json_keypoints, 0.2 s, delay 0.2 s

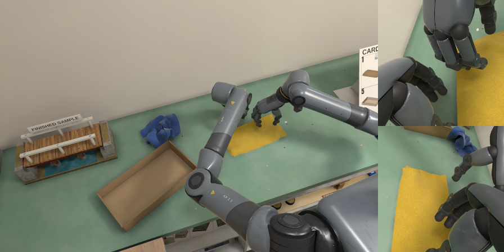R 575 -66 74, -7 -9 -99, 50 86 -12, 43, tips 17 17 123, 26 76 125, 6 76 124, -15 77 121. L 646 29 72, -6 9 -99, -48 87 11, 43, tips 17 -17 123, 26 -76 125, 6 -76 124, -15 -77 121. Camera -50 464 1027, 60 -19 -77, -38 -92 -7
{"right": {"points": [583.5, -54.9, 193.2, 558.8, -92.8, 77.7, 590.4, -39.3, 70.4], "thumb": [16.8, 17.0, 123.3], "index": [26.2, 76.1, 124.6], "middle": [5.6, 76.3, 124.2], "ring": [-15.3, 77.2, 121.3]}, "left": {"points": [653.3, 18.0, 190.8, 630.5, 56.7, 75.1, 660.8, 1.7, 68.0], "thumb": [16.6, -16.6, 123.1], "index": [26.2, -76.3, 124.7], "middle": [5.6, -76.4, 124.5], "ring": [-15.3, -76.9, 121.4]}}

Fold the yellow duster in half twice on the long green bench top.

{"right": {"points": [558.2, -33.5, 187.6, 547.3, -69.0, 69.3, 562.5, -8.4, 66.3], "thumb": [16.9, 16.9, 123.3], "index": [26.3, 76.2, 124.6], "middle": [5.6, 76.3, 124.1]}, "left": {"points": [637.3, 0.2, 187.0, 628.2, 35.9, 68.5, 641.9, -25.7, 65.7], "thumb": [16.7, -16.5, 123.1], "index": [26.3, -76.3, 124.7], "middle": [5.6, -76.5, 124.4]}}
